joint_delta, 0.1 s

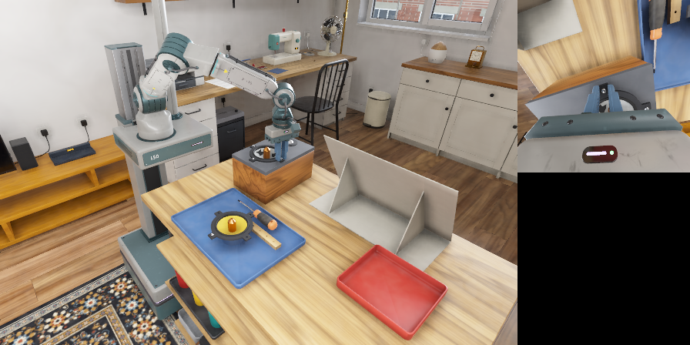R joints 8 51 52 85 -42 64 -119, 596 251 158, 0 0 -100, -17 -99 0, 15. Torso joints 553. Base. Camera 1314 -453 718, -65 54 -53, 64 77 0

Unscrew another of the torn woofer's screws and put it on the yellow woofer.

R468473438499553477743508 B500500500
